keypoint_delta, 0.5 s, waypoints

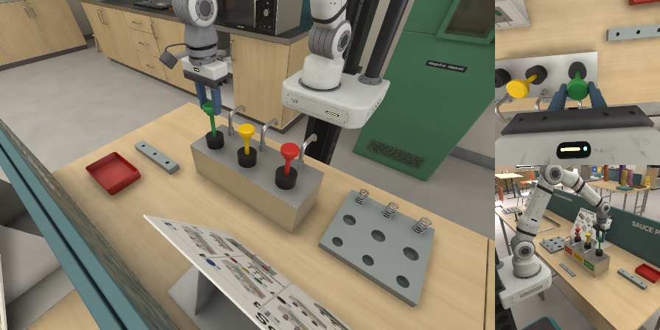R -105 302 534, 0 100 0, -78 0 63, 40. Base. Camera 556, -1 70 72, 100 2 0

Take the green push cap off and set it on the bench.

R500489500493500506508500494 B500500500
